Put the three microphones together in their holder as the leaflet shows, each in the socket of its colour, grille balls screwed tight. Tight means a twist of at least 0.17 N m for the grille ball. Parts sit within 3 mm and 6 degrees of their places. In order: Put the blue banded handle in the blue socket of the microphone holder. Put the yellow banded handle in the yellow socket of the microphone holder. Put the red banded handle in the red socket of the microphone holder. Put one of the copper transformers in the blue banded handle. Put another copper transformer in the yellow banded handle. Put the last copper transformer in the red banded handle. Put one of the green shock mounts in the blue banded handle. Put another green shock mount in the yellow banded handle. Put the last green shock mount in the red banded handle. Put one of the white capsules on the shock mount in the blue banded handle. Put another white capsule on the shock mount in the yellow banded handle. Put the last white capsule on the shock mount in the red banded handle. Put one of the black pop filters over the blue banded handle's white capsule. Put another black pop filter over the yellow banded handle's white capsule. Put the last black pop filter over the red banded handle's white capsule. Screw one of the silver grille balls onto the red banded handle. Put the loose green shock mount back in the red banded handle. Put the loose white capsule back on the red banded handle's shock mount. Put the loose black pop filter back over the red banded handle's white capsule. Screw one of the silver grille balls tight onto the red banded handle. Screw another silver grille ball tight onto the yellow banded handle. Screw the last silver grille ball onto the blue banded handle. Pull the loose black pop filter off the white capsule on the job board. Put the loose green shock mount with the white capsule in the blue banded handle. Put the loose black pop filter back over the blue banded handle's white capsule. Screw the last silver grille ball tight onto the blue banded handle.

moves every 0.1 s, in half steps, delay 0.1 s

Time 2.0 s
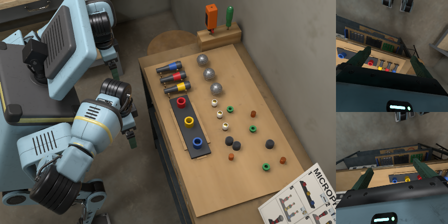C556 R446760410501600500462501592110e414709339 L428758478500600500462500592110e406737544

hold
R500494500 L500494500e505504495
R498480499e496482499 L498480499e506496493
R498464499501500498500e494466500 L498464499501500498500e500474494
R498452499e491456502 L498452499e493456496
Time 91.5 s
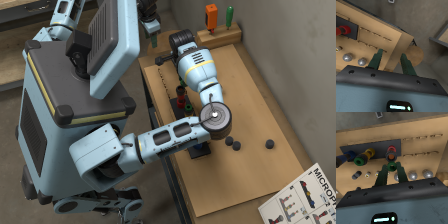C556 R494778473500600500462500593025e518736402 L463771522500600501454500589050e399717565

R484512494
R488512495
R492512497
R498512500
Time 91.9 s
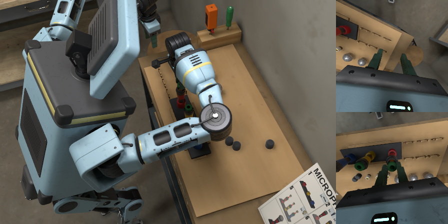C556 R491781472500600500462500593025e518738401 L463771522500600501454500589050e399717565

R500512500
R500512500
R500514500
R500512500
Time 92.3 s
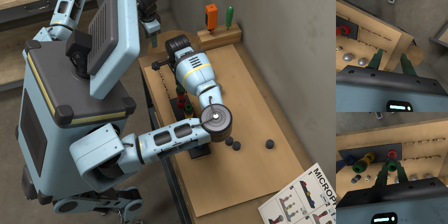C556 R491784472500600500462500593025e518739401 L463771522500600501454500589050e399717565

R500508500
hold
hold
R500502500500500500520
hold
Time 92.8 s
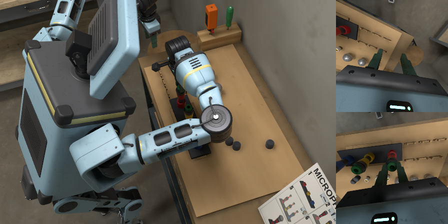C556 R491784472500600500463500593025e518740401 L463771522500600501454500589050e399717565

hold
hold
hold
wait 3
R511484493500500500496
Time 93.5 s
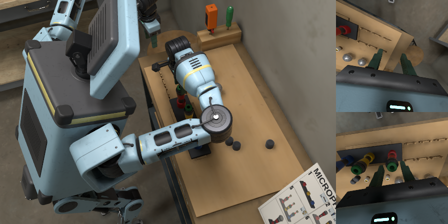C556 R491785472500600500463500593045e518740401 L463771522500600501454500589050e399717565

R526474482e505482474
R554490463e511494447
R578514447e515514427
R588524440e512518423
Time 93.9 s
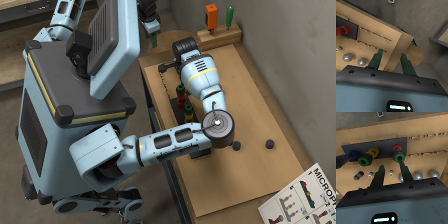C556 R502783465500600500463500593041e520739391 L463771522500600500454500589050e399717565

R588526440
R588526442
R588530442
R584534444
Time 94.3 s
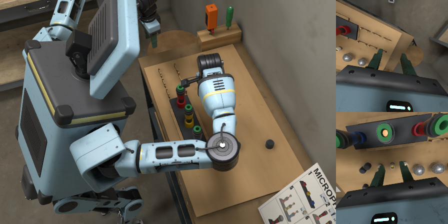C556 R521789452499600500462499593041e521744376 L463771522500600500454500589050e399717565

R575544449
R552556465
R528558483
R511544493e500512496
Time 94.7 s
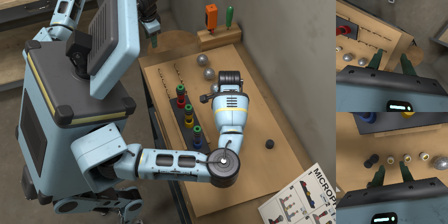C556 R533800444500600500463500593041e520750368 L463771522500600501454500589050e399717565

R502522498
R498508500
hold
R500502500
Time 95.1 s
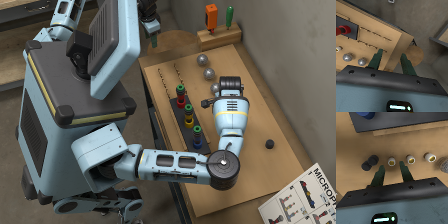C556 R533803443500600500463500593041e521750368 L463771522500600501454500589050e399717565

hold
hold
hold
R500518500
R502536500
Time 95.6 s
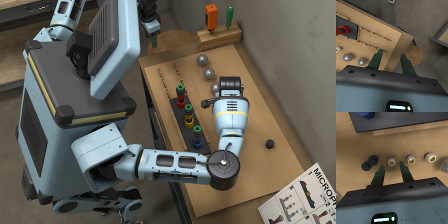C556 R534805443500600500463500593041e521751368 L463771522500600501454500589050e399717565

R502542498
R502534500
R500520500
hold
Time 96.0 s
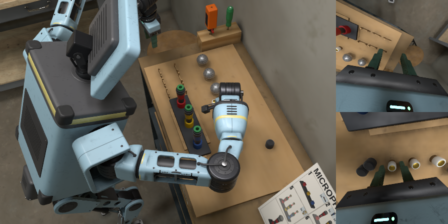C556 R534812443500600500463500593041e520755368 L463771522500600501454500589050e399717565

hold
R500500500500500500460
hold
hold
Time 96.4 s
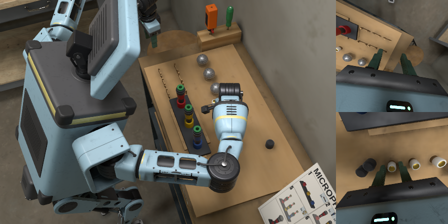C556 R534812443500600500463500593022e520755368 L463771522500600501454500589050e399717565

hold
R500498500
R500484500
R500468500
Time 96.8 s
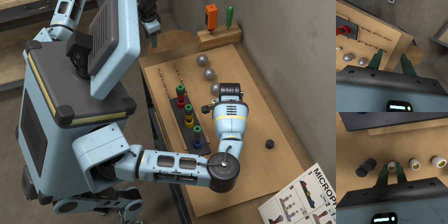C556 R534811443500600500463500593021e520754368 L463771522500600501454500589050e399717565

R500452500
R500442500
R500448500
R500460500e500476502
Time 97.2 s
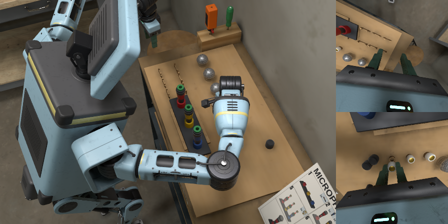C556 R534800443500600500463500593021e521750368 L463771522500600501454500589050e399717565

R500480500
hold
R500502500
hold
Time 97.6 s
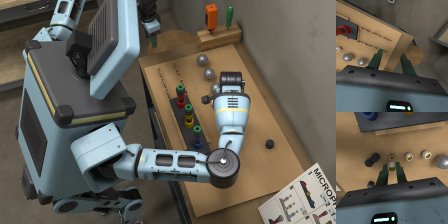C556 R534797443500600500463500593021e520748368 L463771522500600501454500589050e399717565

R498496498
R485484488
R468468477
R451450465
R438438456
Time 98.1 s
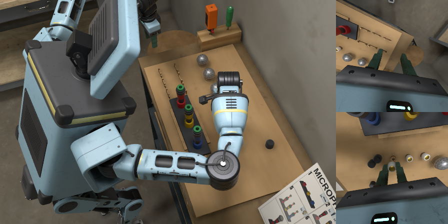C556 R529792440500600500463500593021e519745363 L463771522500600500454500589050e399717565

R432434453
R434436453e486466458
R440444458
R449454465
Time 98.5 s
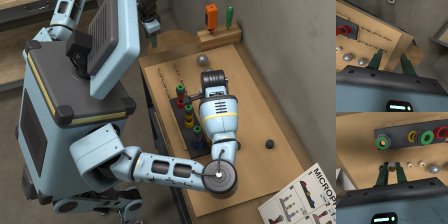C556 R515778430501600501463500593021e516739354 L463771522500600500454500589050e399717565

R468476477
R485494488
R496502496500500502500
R500502500
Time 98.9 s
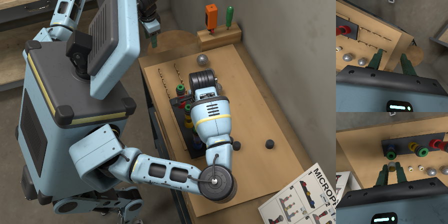C556 R509774426500600500462500593021e515738351 L463771522500600501454500589050e399717565

hold
hold
R492506497
R482510494
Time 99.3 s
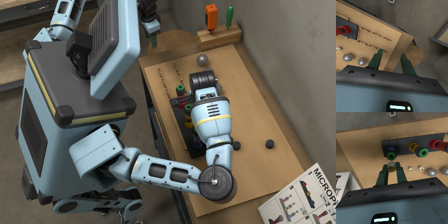C556 R508775425500600500462500593021e515738351 L463771522500600501454500589050e399717565

R482512494
R486514495
R492516497
R498514500
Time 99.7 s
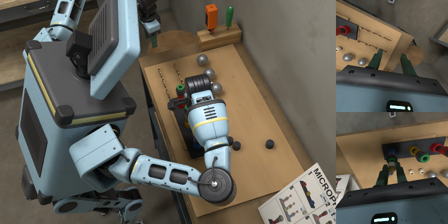C556 R505778424500600500462500593021e515739350 L463771522500600501454500589050e399717565

R500512500
R500512500
R500514500
R500516500
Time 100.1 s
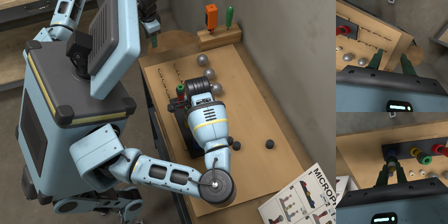C556 R505781425500600500463500593021e515741350 L463771522500600501454500589050e399717565

hold
hold
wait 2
R500502500500500500520
hold
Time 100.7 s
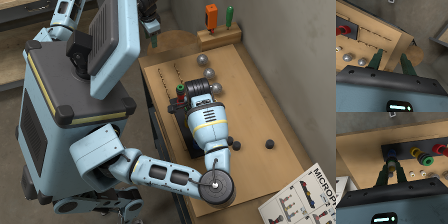C556 R505782425500600500463500593022e515741350 L463771522500600501454500589050e399717565

hold
hold
hold
hold
R500482498
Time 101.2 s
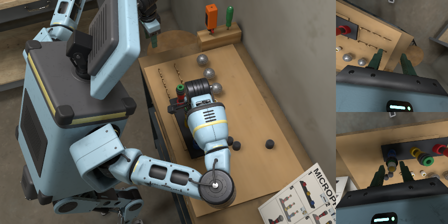C556 R505782425500600500463500593041e515741350 L463771522500600501454500589050e399717565

R502462500
R509452511
R518460524
R530498541
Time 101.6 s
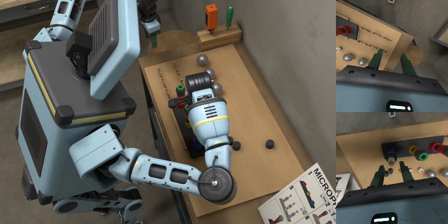C556 R507773427500600501463499593041e516738353 L463771522500600501454500589050e399717565

R541538554e515510548
R546558559e515518550
R546560561e515524554
R544560561e513526556
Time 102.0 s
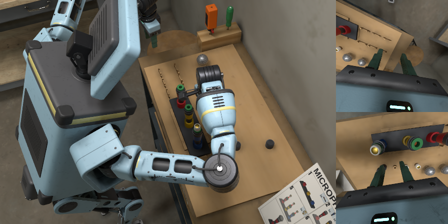C556 R517783439499600500462500593041e519741364 L463771522500600501454499589050e399717565

R542560558e511528555
R544558561e507522553
R543560556500500498500
R537552550
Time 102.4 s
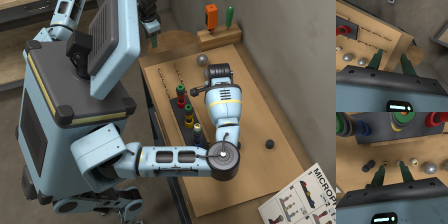C556 R526796452499600500463500593041e521746376 L463771522500600501454500589050e399717565

R528546539
R518530522
R507518509
R502510502
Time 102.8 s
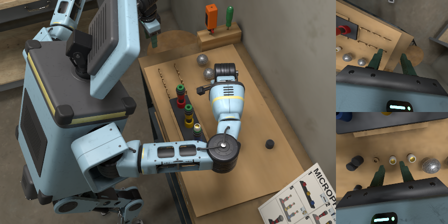C556 R530803457500600500463500593041e521750382 L463771522500600501454499589050e399717565

hold
hold
hold
R496518500
R492536501
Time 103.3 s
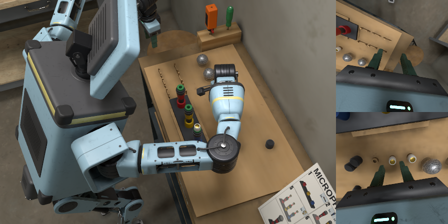C556 R530804458500600500463500593041e521751382 L463771522500600501454500589050e399717565

R494542501
R498534502
R500520500
R500506500
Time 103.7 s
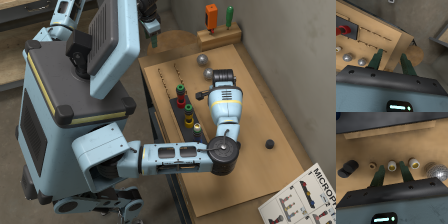C556 R529812458500600500463500593041e521755382 L463771522500600501454500589050e399717565

hold
R500500500500500500460
hold
hold
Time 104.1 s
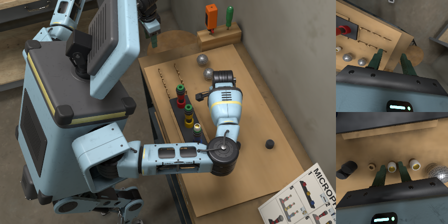C556 R530812458500600500463500593022e521755382 L463771522500600501454500589050e399717565

hold
R500498500
R500486500
R500468500
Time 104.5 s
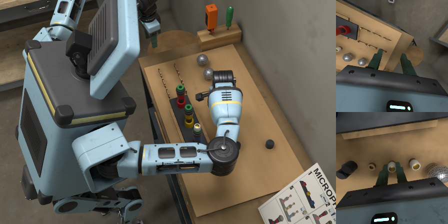C556 R530811458500600500463500593021e521755382 L463771522500600501454500589050e399717565

R500450500e502470500
R500442500
R500448500
R500460500
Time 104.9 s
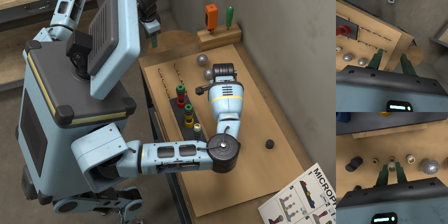C556 R529800458500600500463500593021e521749382 L463771522500600501454500589050e399717565

R500480500
R500494500
hold
hold
R484486494
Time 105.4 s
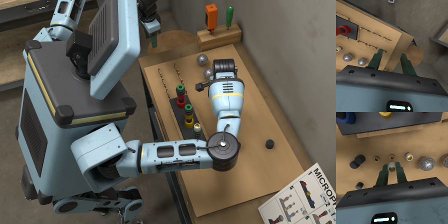C556 R529797458500600500463500593021e521748382 L463771522500600501454500589050e399717565

R465468488
R445450485
R432440479e497464486
R426434479
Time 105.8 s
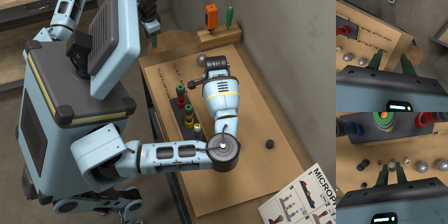C556 R518787454501600500463500593021e521743378 L463771522500600500454500589050e399717565

R426434479
R434444479
R447456483
R465476490
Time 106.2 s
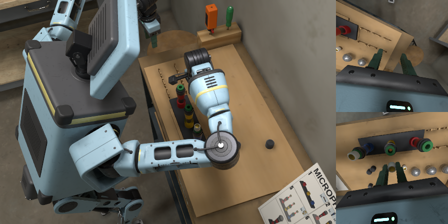C556 R504775450501600500463500593021e520736377 L463771522500600500454500589050e399717565

R482494496
R494502499
R500504500
R500502500
